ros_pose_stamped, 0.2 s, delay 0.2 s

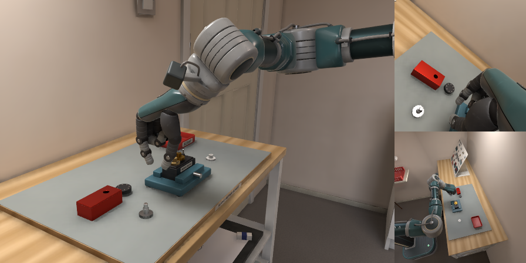R 547 114 96, 5 0 -100, 100 -5 5, 8, tips 14 30 124, 16 63 126, 7 43 74, -10 40 66, -22 39 60. Base. Camera 240 559 318, 44 -85 -30, -88 -47 2
pose: {position: {x: 0.5474, y: 0.1141, z: 0.0964}, orientation: {x: 0.723, y: 0.690, z: 0.018, w: 0.019}}
gripper: {position: 0.0081}
thumb: {thumb_x: 0.0145, thumb_y: 0.0301, thumb_z: 0.1244}
index: {index_x: 0.0157, index_y: 0.0632, index_z: 0.1257}
middle: {middle_x: 0.0065, middle_y: 0.0432, middle_z: 0.0739}
ring: {ring_x: -0.0101, ring_y: 0.0401, ring_z: 0.0661}
little: {little_x: -0.0215, little_y: 0.0389, little_z: 0.0596}
base: {forward: 0.0000, left: 0.0000, turn_left: 0.000}

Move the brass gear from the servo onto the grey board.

pose: {position: {x: 0.5571, y: 0.0326, z: 0.0966}, orientation: {x: 0.723, y: 0.690, z: 0.017, w: 0.018}}
gripper: {position: 0.0083}
thumb: {thumb_x: 0.0144, thumb_y: 0.0302, thumb_z: 0.1244}
index: {index_x: 0.0156, index_y: 0.0631, index_z: 0.1257}
middle: {middle_x: 0.0065, middle_y: 0.0433, middle_z: 0.0741}
ring: {ring_x: -0.0102, ring_y: 0.0403, ring_z: 0.0655}
little: {little_x: -0.0213, little_y: 0.0389, little_z: 0.0596}
base: {forward: 0.0000, left: -0.0001, turn_left: 0.000}
